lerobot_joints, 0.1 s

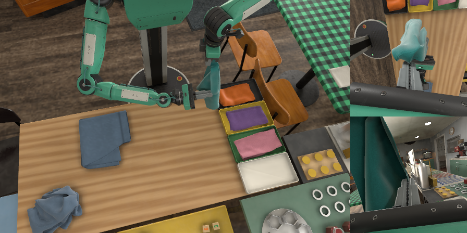R joints 49 24 -69 97 -10 17 -115, 572 127 356, 18 96 21, 98 -18 0, 2. L joints 128 32 -108 106 -59 85 142, 513 112 518, 0 1 -100, 96 -27 0, 2. Torso joints 780. Base. Camera 1044 -190 1293, -39 13 -91, 25 97 3
{"right_j1.pos": 48.5, "right_j2.pos": 24.4, "right_j3.pos": -69.5, "right_j4.pos": 96.6, "right_j5.pos": -10.0, "right_j6.pos": 17.3, "right_j7.pos": -114.6, "right_grip.pos": 2, "left_j1.pos": 127.7, "left_j2.pos": 31.9, "left_j3.pos": -108.2, "left_j4.pos": 106.0, "left_j5.pos": -59.1, "left_j6.pos": 85.4, "left_j7.pos": 142.0, "left_grip.pos": 2, "t1.pos": 780.4, "forward.pos": 0.0, "left.pos": 0.0, "turn_left.pos": 0.0}

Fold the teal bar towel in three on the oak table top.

{"right_j1.pos": 50.8, "right_j2.pos": 25.5, "right_j3.pos": -71.4, "right_j4.pos": 97.3, "right_j5.pos": -9.8, "right_j6.pos": 16.9, "right_j7.pos": -112.9, "right_grip.pos": 2, "left_j1.pos": 127.7, "left_j2.pos": 32.5, "left_j3.pos": -108.3, "left_j4.pos": 106.2, "left_j5.pos": -59.3, "left_j6.pos": 85.5, "left_j7.pos": 141.7, "left_grip.pos": 3, "t1.pos": 780.7, "forward.pos": 0.0, "left.pos": 0.0, "turn_left.pos": 0.0}
